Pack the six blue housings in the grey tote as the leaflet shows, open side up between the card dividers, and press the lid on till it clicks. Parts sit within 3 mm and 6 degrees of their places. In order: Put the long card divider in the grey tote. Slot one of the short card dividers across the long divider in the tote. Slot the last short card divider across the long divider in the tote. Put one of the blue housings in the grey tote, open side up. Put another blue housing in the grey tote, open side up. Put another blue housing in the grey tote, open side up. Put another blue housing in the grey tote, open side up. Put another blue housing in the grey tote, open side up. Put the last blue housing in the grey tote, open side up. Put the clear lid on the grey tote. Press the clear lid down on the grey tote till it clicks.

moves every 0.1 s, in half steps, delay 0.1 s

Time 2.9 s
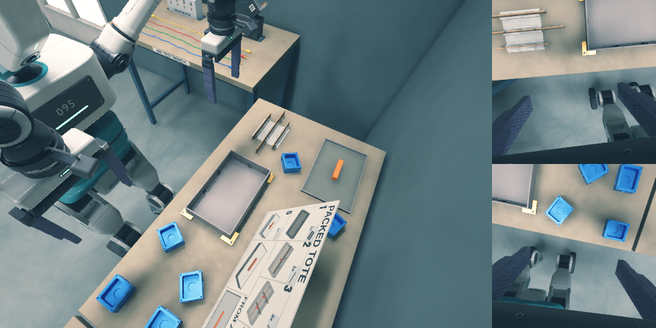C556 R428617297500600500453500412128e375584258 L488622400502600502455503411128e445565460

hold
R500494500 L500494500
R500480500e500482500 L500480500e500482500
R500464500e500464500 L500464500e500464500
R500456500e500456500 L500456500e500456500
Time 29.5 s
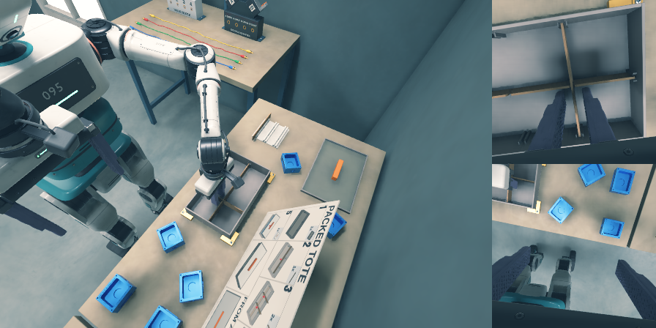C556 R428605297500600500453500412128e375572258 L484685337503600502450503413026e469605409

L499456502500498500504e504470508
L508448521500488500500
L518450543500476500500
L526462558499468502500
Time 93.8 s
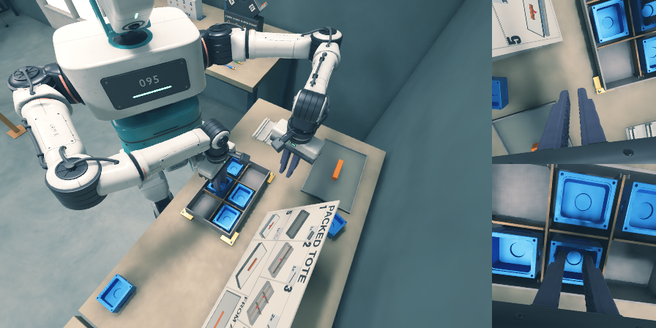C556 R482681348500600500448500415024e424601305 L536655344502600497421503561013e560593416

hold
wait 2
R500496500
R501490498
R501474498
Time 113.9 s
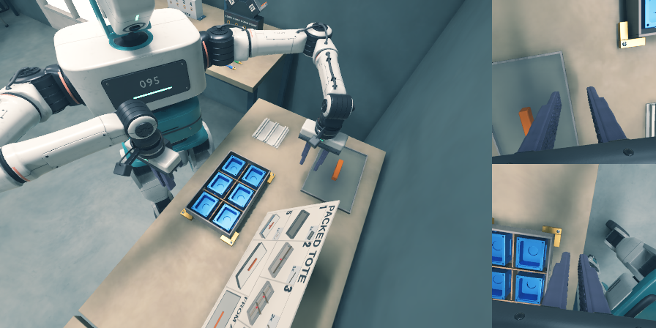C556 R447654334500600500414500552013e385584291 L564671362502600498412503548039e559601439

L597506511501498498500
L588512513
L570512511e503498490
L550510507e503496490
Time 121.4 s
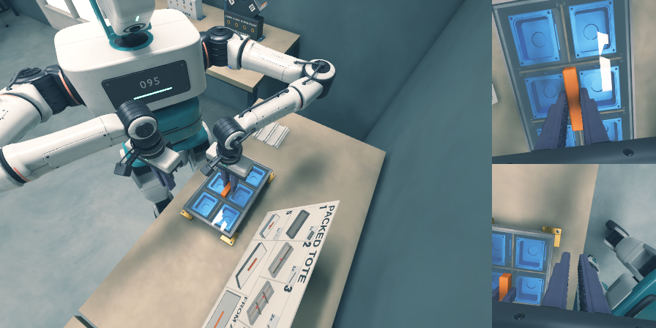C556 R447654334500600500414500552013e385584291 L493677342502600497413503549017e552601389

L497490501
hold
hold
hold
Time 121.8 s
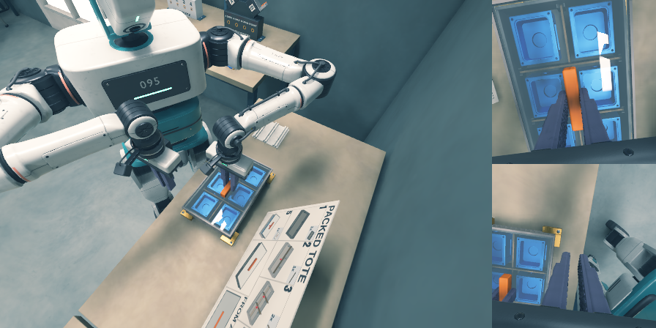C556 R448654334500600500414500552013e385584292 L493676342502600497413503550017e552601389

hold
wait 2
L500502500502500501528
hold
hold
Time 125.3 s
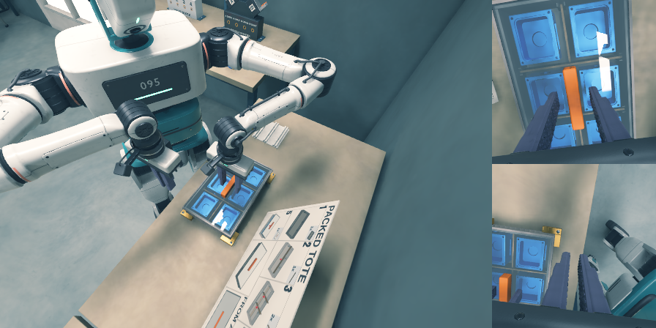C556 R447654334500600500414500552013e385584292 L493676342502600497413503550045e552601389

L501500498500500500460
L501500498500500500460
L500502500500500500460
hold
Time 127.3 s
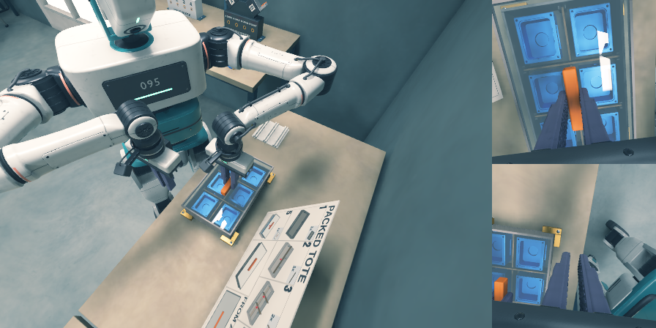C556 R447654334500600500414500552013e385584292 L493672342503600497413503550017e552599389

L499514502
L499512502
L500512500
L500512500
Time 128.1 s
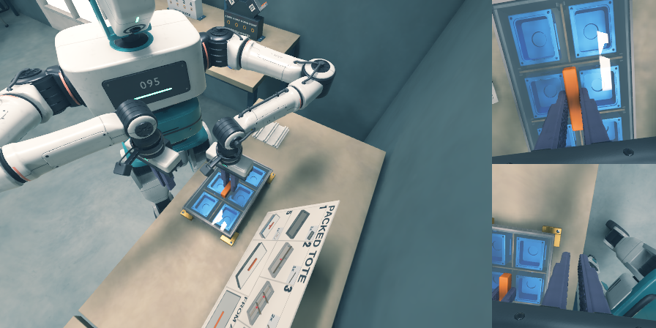C556 R447654334500600500414500552013e385584292 L493677342503600498413503550017e552601389

L502532501
L502536501
L502538501
hold
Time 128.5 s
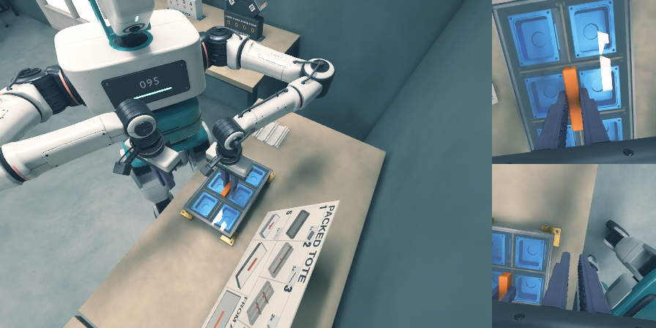C556 R447654335500600500414500552013e385584292 L493677342503600497413504550017e552601389

L502528501
L503516499
L503508499
L503500499
L503498499
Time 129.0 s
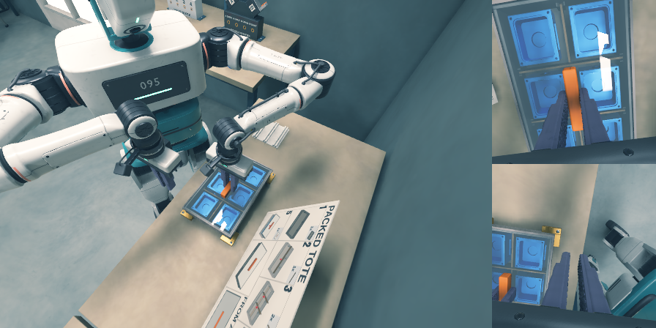C556 R447654334500600500414500552013e385584292 L493677342502600497413504550017e552602389

L503496499
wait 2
L503498499500500500528
L502500501
hold
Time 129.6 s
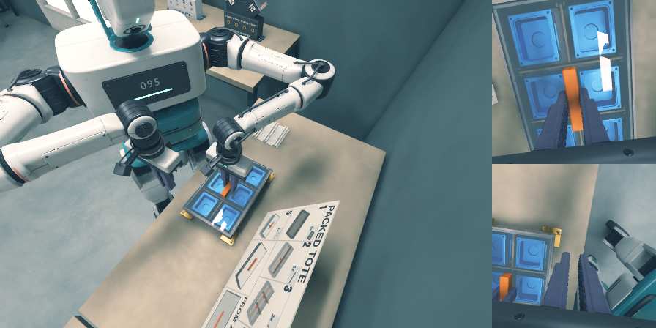C556 R447654334500600500414500552013e385584292 L493677342502600497413504550017e552602389

hold
hold
hold
hold
L500484500
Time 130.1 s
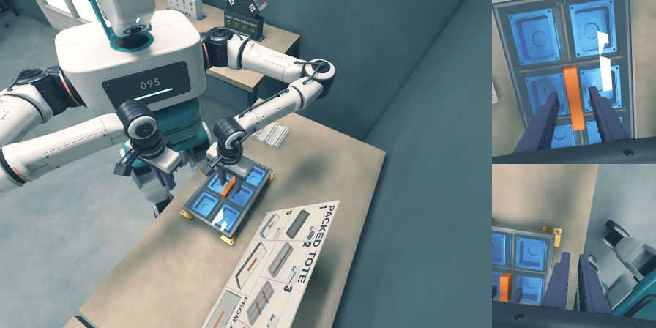C556 R447654334500600500414500552013e385584292 L493677342502600497413504550045e552602389

L502466501
L502444501e499468502
L500428500e497456501
L497424501
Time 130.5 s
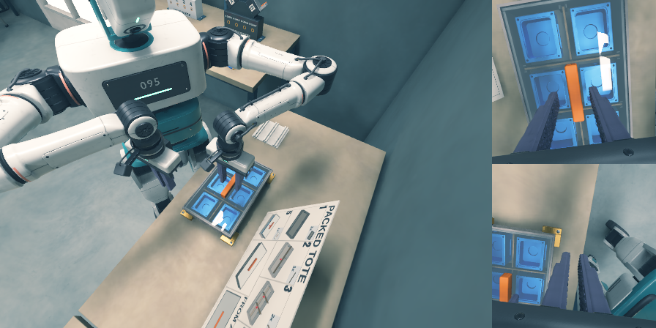C556 R448654334500600500414500552013e385584292 L493670342502600497413504550045e552598390

L497430501
L498442499
L500460500
L500480500
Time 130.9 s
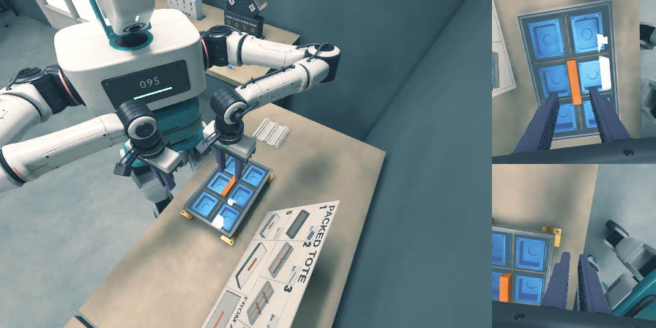C556 R447654334500600500414500552013e385584292 L493654342502600497413504550045e551590390

hold
hold
hold
hold
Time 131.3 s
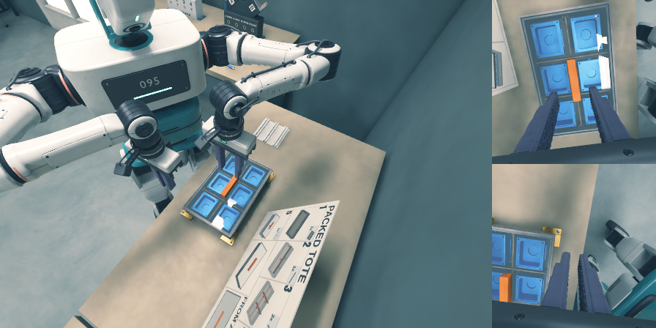C556 R447654334500600500414500552013e385584292 L493652342502600497413504550045e551589390

hold
hold
hold
hold
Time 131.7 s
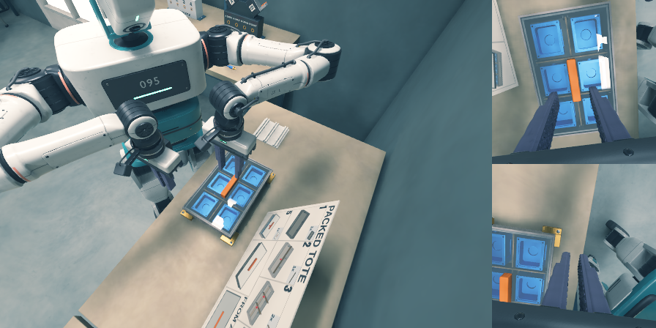C556 R447654334500600500414500552013e385584292 L493652342502600497413504550045e551589390

hold
hold
hold
hold
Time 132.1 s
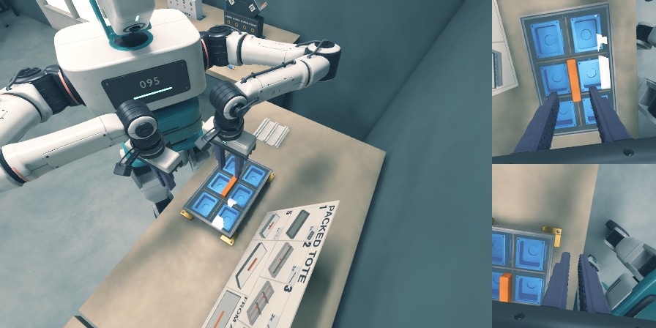C556 R447654334500600500414500552013e385584292 L493652342502600497413504550045e551589390

done
